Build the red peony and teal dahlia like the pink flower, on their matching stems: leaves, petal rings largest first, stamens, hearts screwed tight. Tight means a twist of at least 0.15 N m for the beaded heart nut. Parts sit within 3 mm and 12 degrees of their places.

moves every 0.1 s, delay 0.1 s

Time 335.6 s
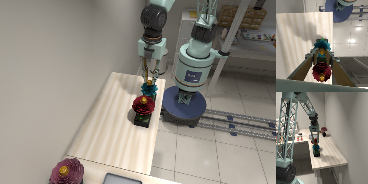C545 R520651428500600500593500463034e578486493

R500500500500477500500
R500500500500470500500
R500500500500464500500
R500500500500461500500
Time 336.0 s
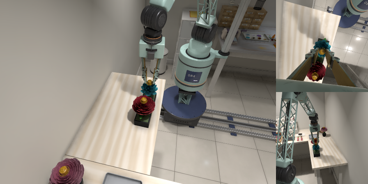C545 R520651428500600499600500501034e578486493

R500500500500460500500
R500500500500460500500
R500500500500460500500
R500500500500459500500
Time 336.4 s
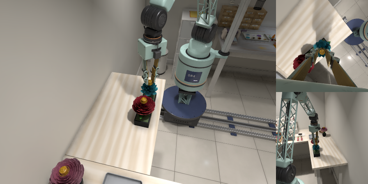C545 R520651429500600499581500558034e578486493

R500500500500459500500
R500500500500460500500
R500500500500460500500
R500500500500460500500
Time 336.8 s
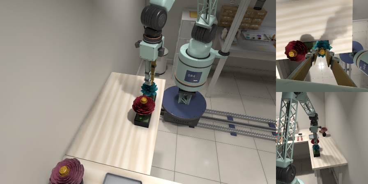C545 R521651429500600499532501595034e578485493

R500500500500460500500
R500500500500460500500
R500500500501460500500
R500500500501460500500
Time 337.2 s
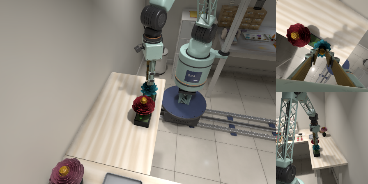C545 R521651430501600500470500596034e578486493

R500500500500459500500
R500500500500459500500
R500500500500460500500
R500500500500460500500
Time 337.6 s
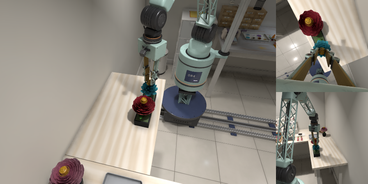C545 R520651430501600501420500560034e578486493

R500500500500460500500
R500500500500460500500
R500500500500460500500
R500500500500460500500
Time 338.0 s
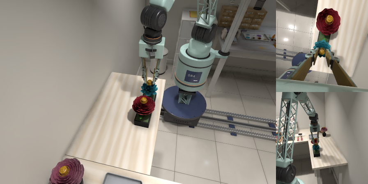C545 R520651430500600501400500502034e578486493

R500500500500460500500
R500500501500459500500
R500500501500460500500
R500500500500460500500
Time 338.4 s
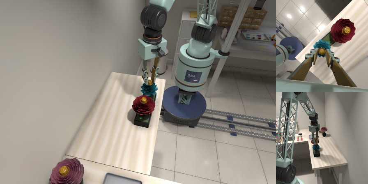C545 R519651430500600501418500443034e578486493

R500500499500460500500
R500500499500460500500
R500500500500460500500
R500500500500459500500
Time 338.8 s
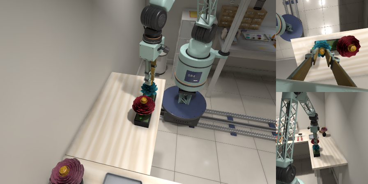C545 R519651429499600501466500406034e578486493

R500500500500459500500
R499500500500460500500
R499500501500462500500
R500500500500468500500
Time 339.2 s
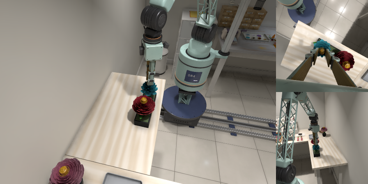C545 R519651429499600500527500404034e578486493

R500500500500476500500
R500500500500488500500
R500500500500497500500
hold
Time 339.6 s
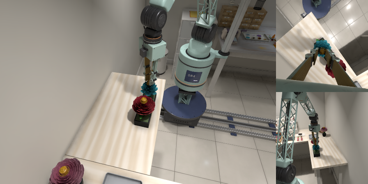C545 R519651429499600500554500416034e578486493

hold
R500500500500500500486
hold
hold
hold
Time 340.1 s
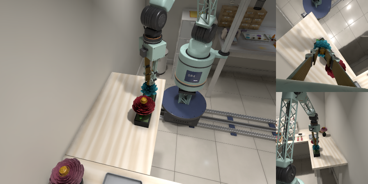C545 R519651429499600500554500416024e578486493

hold
hold
R500500501500500500496
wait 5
R500500501500511500500
R500500501500523500500
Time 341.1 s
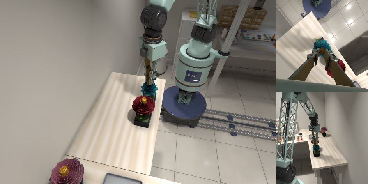C545 R519651429499600500553500415024e578486493

R500500501500532500500
R500500500500538500500
R500500500500541500500
R500500500500541500500
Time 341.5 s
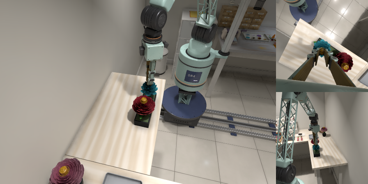C545 R519651429499600500504500400024e578486493

R500500500500540500500
R500500500500540500500
R500500500500540500500
R500500499500540500500
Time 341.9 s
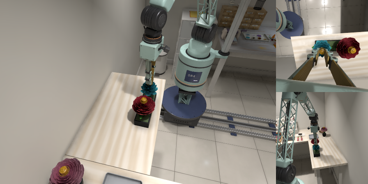C545 R519651430499600501445500417024e578486493

R500499499500540500500
R500499500499540500500
R499499500499540500500
R499499499500540500500
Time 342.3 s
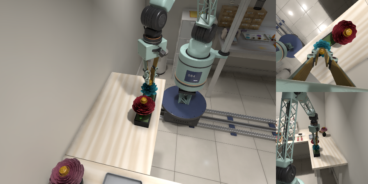C545 R519651430500600500407500464024e578485493

R499499499500540500500
R500499499500540500500
R499499499499540501500
R499499499500540500500
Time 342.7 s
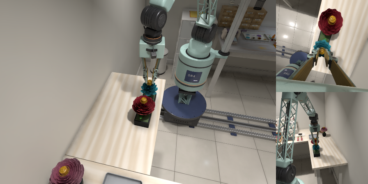C545 R520651430500600501403500525024e578486493

R499499499500540500500
R500499499500540500500
R499499499499540501500
R499499499499539501500
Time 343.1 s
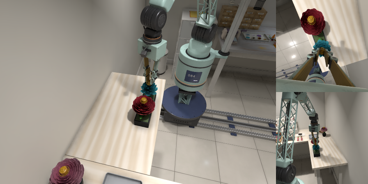C545 R520651430501600501436500576024e578486493

R499499499500534500500
R500499499500526499500
R500499499500515500500
hold
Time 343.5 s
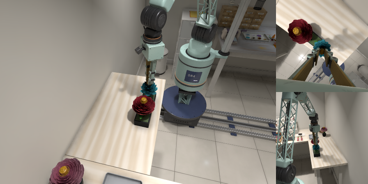C545 R521651430501600500477500597024e578486493

hold
hold
R500499499499510500500
R499499499499521500500
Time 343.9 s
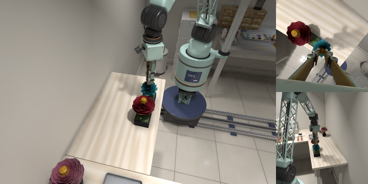C545 R521651430500600501480500598024e578486493

R499499500499529500500
R499499500500536500500
R500499500500539500500
R500499500500539500500
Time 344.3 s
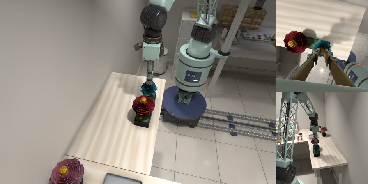C545 R521651429501600500529500596024e578486493

R500499500500539500500
R500500500500539500500
R500500500500539500500
R500500500500539500500
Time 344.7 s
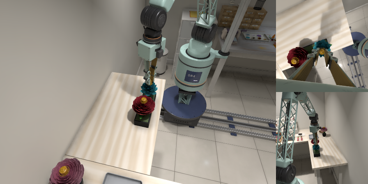C545 R520651429500600499578500563024e578486493

R500499501500539500500
R500499501500540500500
R500499501500540500500
R500499500500538500500
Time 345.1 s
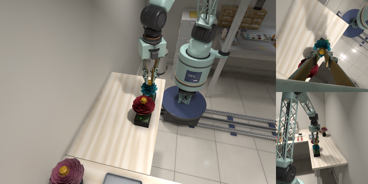C545 R520651428500600499600500507024e578486493

R500499500500532500500
R500499500500525500500
R500499500500514500500
hold
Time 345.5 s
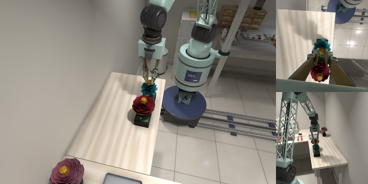C545 R519651428500600499593500463024e578486493

hold
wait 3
R501498500
hold
hold
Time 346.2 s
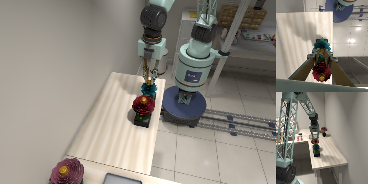C545 R520651428500600499593500462024e578486493

hold
R500498500500500500515
R500498500500500500511
hold
hold
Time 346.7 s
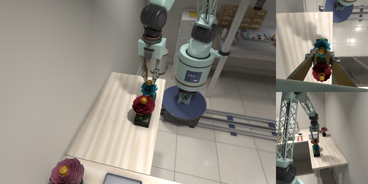C545 R520650428500600499593500462035e578485493

hold
hold
R500500500500496500500
R500500500500489500500
R499500500500479500500
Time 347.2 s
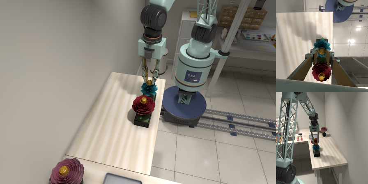C545 R520650428500600499594500467035e578485493

R499500500500470500500
R500500500500465500500
R501500500500462500500
R501500500500460500500
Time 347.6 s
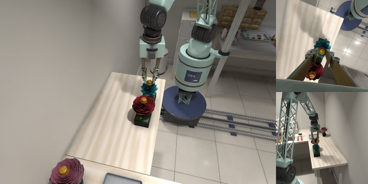C545 R520650428500600499599500513035e578486493

R500500500500459500500
R500500500500459500500
R500500500500460500500
R500500500500460500500
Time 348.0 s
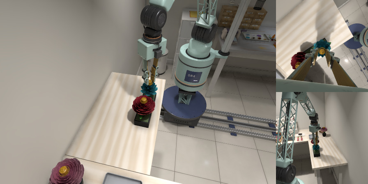C545 R521650429500600499573500569035e578486493

R499500500500460500500
R499500500500460500500
R500500500500460500500
R500500500500459500500
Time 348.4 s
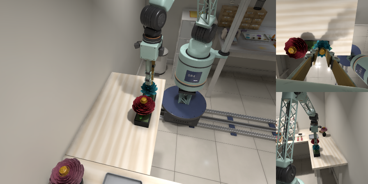C545 R520650429501600500520500598035e578486493

R500500500500459500500
R500500500500460500500
R500500500500460501500
R500500500500460501500
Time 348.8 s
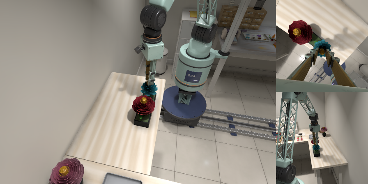C545 R520650430501600500458500591035e578486493

R500499500500460500500
R500500500500460500500
R500500500500460500500
R500500500500460500500
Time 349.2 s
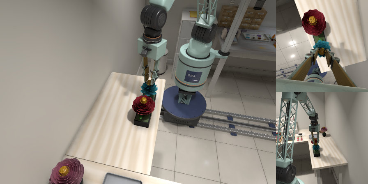C545 R520650430500600500413500550035e578485494

R500500500500459500500
R500500500500460500500
R500500500501460500500
R500500501501460500500
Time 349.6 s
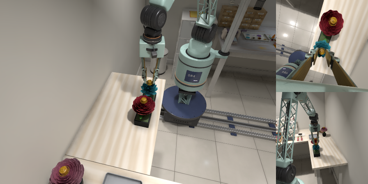C545 R519650430500600500401500490035e578486493

R500500500500460500500
R500500500499460500500
R500500499500459500500
R500500500500460500500
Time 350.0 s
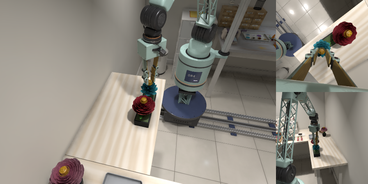C545 R519650430500600500425500434035e578486493

R500500500500460500500
R500500500500460500500
R500500500500460500500
R500500500500460500500
